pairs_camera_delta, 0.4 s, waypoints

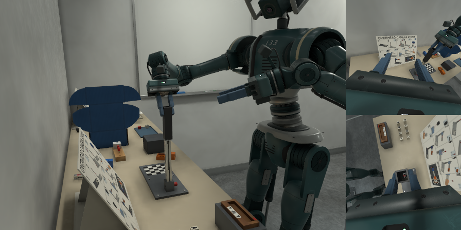R -21 -10 1014, 17 95 -27, -95 9 -28, 27. L 136 -49 761, -92 28 29, 23 -22 95, 65. Base. Camera 526, -3 -98 -22

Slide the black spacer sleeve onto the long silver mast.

R: position x=-2 y=+7 z=+2 grip=-12 | L: position x=+0 y=+0 z=+0
